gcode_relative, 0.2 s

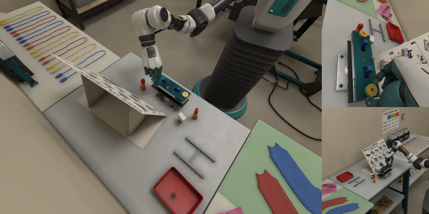R 623 -417 112, -1 2 -100, 74 67 0, 14, tips 15 25 124, 15 65 125, 7 43 75, -10 40 66, -21 39 60. Base. Camera 1043 -207 630, -46 -20 -87, -43 90 2

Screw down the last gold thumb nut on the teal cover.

G91 G1 X-0.9 Y0.6 Z-0.3 A-0.7 B0.5 C-18.9 S10.5
M100 (thumb) -0.2 -1.6 -0.1
M100 (index) 0.1 -2.2 0.0
M100 (middle) 0.1 -0.1 -1.2
M100 (ring) -0.9 -0.6 -0.5
M100 (little) -0.3 -1.0 -0.1
